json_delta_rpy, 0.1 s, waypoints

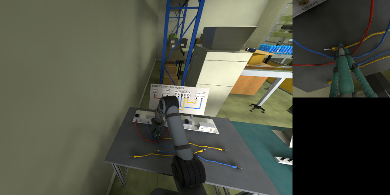R 579 174 26, 0 0 -100, 35 -94 0, 18. Base. Camera 27 184 856, 80 14 -58, 17 -99 0

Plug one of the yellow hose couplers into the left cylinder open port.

{"arm": {"position": {"x": 0.0, "y": 0.0, "z": 20.0}, "rotation": {"roll": 0.0, "pitch": 0.3, "yaw": -6.0}, "grip": 0.08}, "base": {"forward": 0.0, "left": 0.1, "turn_left": 0.0}}
